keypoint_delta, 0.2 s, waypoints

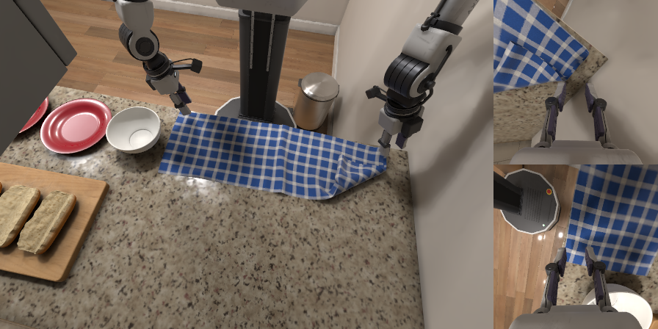R -175 566 487, 27 96 -1, 8 -3 -100, 33. L 388 535 329, 33 93 -16, 90 -25 37, 34. Camera 632, 1 89 45, 100 -1 0

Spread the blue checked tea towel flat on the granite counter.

R494501501481501506501501518 L501503513499501501510491477
